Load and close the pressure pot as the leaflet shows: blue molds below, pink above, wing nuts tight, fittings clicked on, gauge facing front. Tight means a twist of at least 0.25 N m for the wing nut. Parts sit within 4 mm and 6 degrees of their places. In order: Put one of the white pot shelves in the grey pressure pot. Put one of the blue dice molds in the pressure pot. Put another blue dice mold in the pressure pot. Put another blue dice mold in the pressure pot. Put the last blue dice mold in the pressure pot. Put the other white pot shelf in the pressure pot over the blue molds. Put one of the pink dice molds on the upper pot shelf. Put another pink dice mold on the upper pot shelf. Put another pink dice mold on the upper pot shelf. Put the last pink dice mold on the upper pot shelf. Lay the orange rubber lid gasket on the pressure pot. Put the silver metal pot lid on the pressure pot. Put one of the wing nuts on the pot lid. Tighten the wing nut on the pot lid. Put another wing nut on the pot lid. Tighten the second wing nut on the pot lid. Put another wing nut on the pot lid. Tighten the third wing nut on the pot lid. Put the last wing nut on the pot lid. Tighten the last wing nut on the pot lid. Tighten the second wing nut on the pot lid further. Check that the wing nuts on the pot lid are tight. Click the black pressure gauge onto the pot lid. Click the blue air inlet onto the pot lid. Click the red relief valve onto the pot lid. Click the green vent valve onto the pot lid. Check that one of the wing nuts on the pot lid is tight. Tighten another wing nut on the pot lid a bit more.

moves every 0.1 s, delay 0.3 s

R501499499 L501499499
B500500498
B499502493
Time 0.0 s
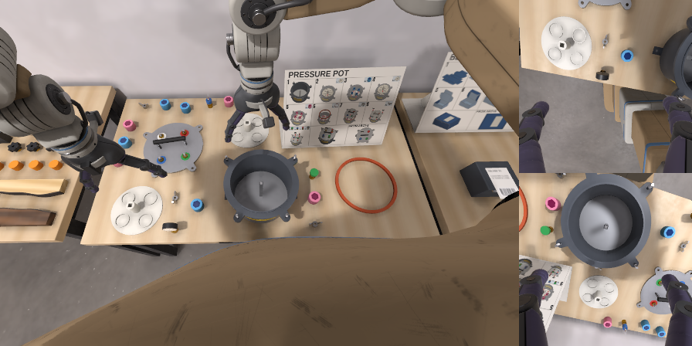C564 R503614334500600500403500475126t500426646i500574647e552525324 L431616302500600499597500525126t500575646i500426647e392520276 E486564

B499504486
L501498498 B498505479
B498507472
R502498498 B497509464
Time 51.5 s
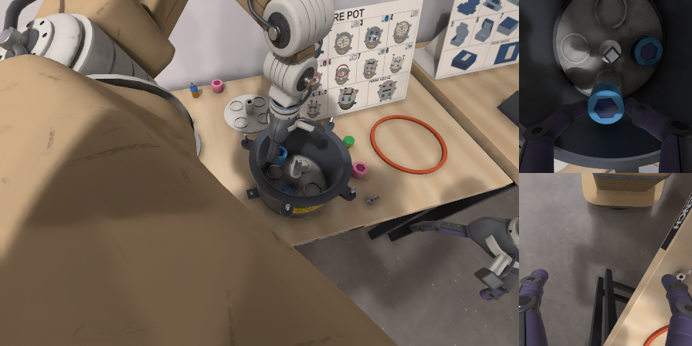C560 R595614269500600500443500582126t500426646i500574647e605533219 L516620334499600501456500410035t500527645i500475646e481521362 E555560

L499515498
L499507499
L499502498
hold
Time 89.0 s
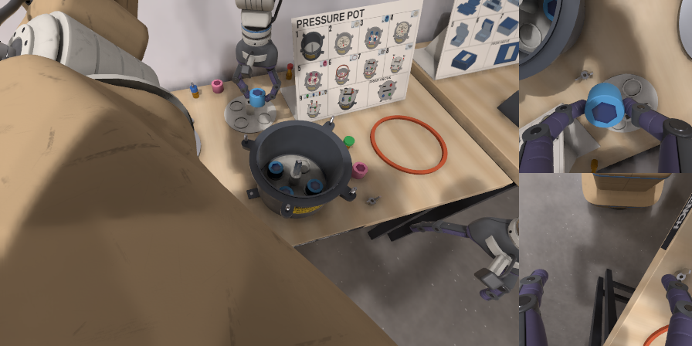C560 R595615269500600500443500582126t500426646i500574647e605534219 L507601366500600502403499526035t500526646i500474646e458517362 E555560

L533498463503510498500
L533500464503510498500
L533503464503509498500
L527509470502508498500
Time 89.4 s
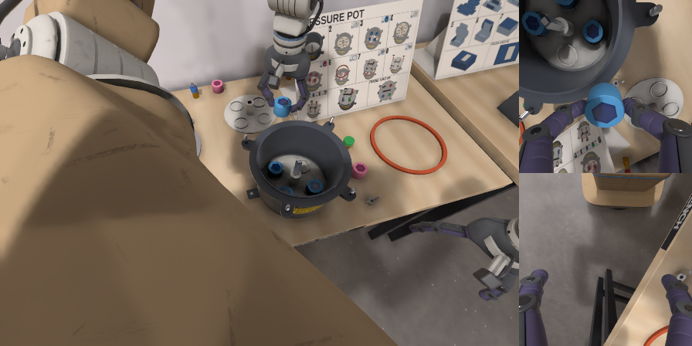C560 R595615269500600500443500582126t500426646i500574647e605534219 L522598351502600506407499538035t500526646i500474646e474510360 E555560

L518519480501505498500
L508526490501503499500
L502528496
L499528499
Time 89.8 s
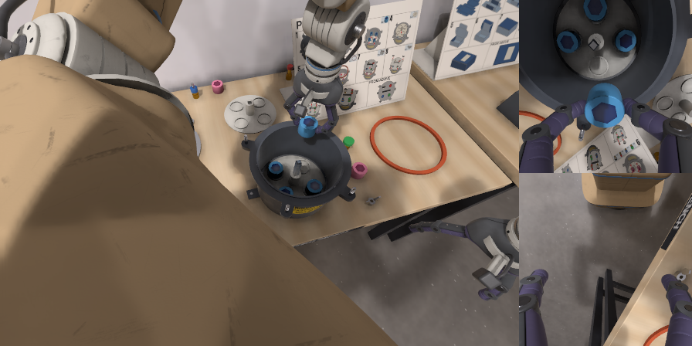C560 R594615269500600500443500582126t500426646i500574647e604534220 L534602339504599510413499549035t500526646i500474646e490511356 E555560

L498528500
L497528500
L498527499
L499527498
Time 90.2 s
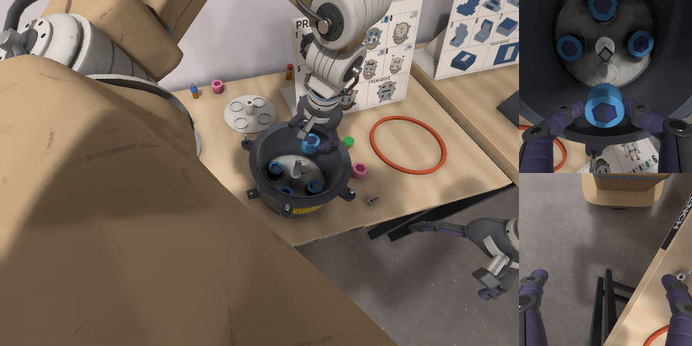C560 R594615269500600500443500582126t500426646i500574647e604534220 L535613337505599510414499551035t500526646i500474646e494517356 E555560

L499527498
L500522499
L500515499
L499507498
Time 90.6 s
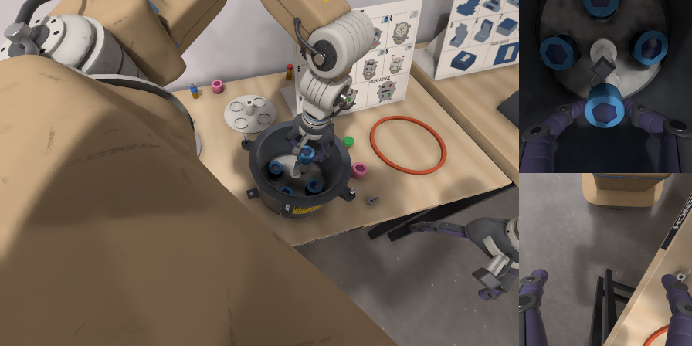C560 R594615269500600500443500582126t500426646i500574647e604534220 L535626337505599510414499551035t500526646i500474646e497526357 E555560

L499502498
L500499499
hold
hold
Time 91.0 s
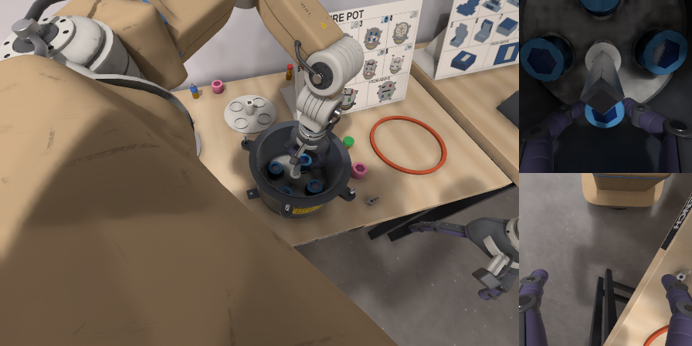C560 R594615269500600500443500582126t500426646i500574647e604534219 L535634337505599510414499551035t500526646i500474646e498532357 E555560

hold
hold
L499498499
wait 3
L500500500
L500501501
L500501501
L501501501
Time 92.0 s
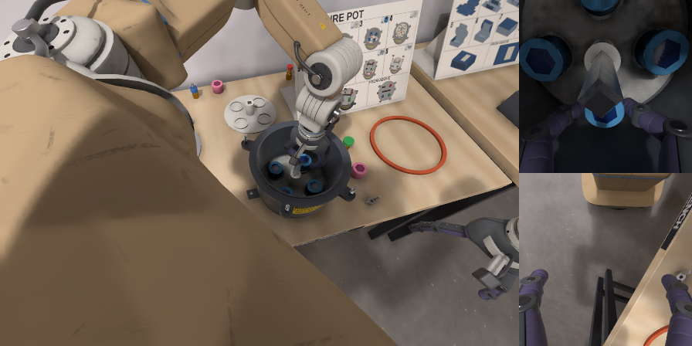C560 R594615269500600500443500582126t500426646i500574647e604534220 L535634338505599510414499551035t500526646i500474646e498532357 E555560

L501501501
L500502500
L499503499
L499503499
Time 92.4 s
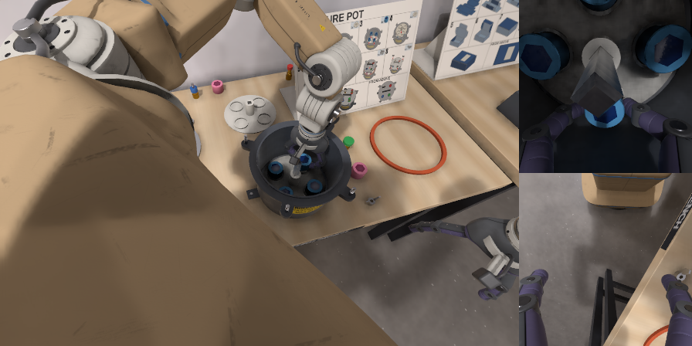C560 R594615269500600500443500582126t500426646i500574647e604534220 L535635339505599510414499551035t500526646i500474646e498533357 E555560

hold
hold
L500500500
hold
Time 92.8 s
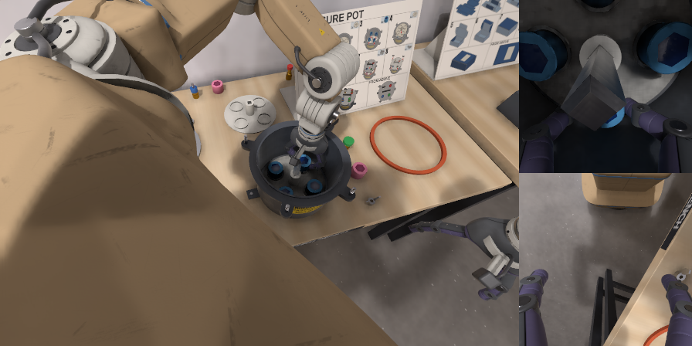C560 R594615269500600500443500582126t500426646i500574647e604534220 L535637339505599510414499551035t500526646i500474646e498534357 E555560

Lt500490497i500516495
Lt500497499i500506499
Lt500501500i500499500
Lt500503500i500497500
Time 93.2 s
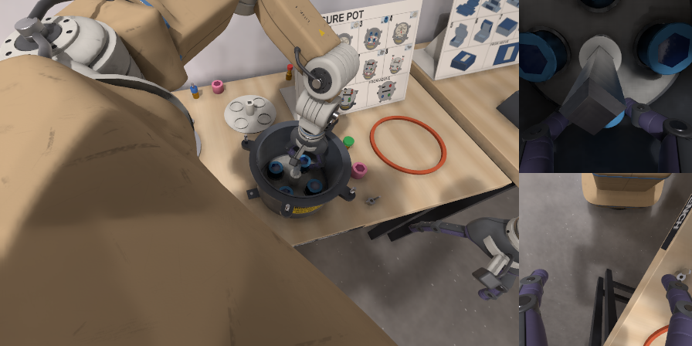C560 R595615269500600500443500582126t500426646i500574647e605534220 L535637339505599510414499551035t500526646i500474646e498534358 E555560

Lt500505500i500495500
hold
hold
Lt500502500
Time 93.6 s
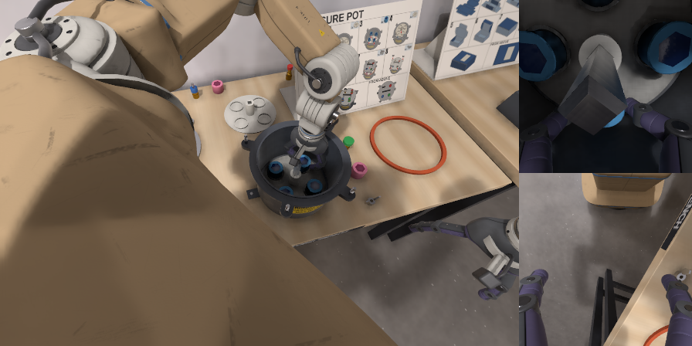C560 R594615269500600500443500582126t500426646i500574647e604534220 L535637339505599510414499551042t500529646i500470646e498534357 E555560

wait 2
L500492498
Re499499501 L500486498e501489499
L499478498
L499471498
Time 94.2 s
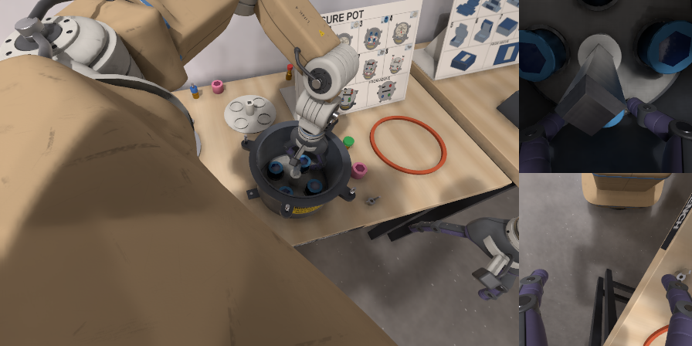C560 R594615269500600500443500582126t500426646i500574647e604534220 L535637339505599510414499551048t500533646i500468646e498534357 E555560

L499466498
L500461500
L500458500
L501458499e493472495
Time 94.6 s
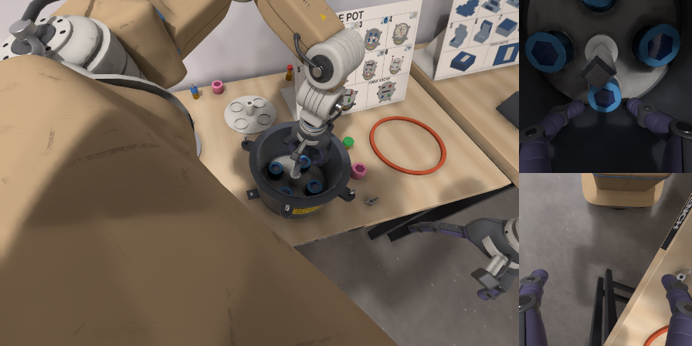C560 R594616269500600500443500582126t500426646i500574647e604534220 L535628339506599510414500551048t500533646i500468646e495526358 E555560

L501462499
L500467498
L499475498
L499484498
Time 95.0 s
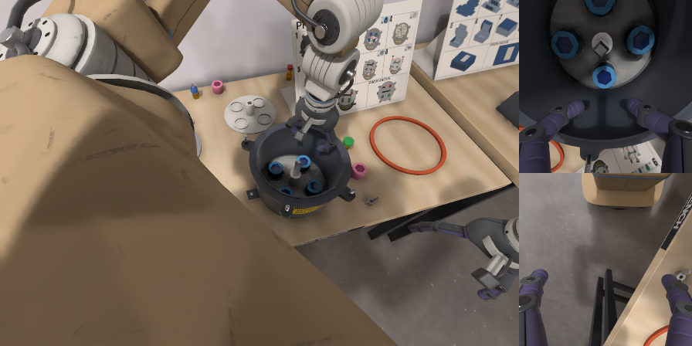C560 R594615269500600500443500582126t500426646i500574647e605534219 L536610339506599510414500551048t500533646i500468646e491514357 E555560

L500491498
L500496498
hold
hold
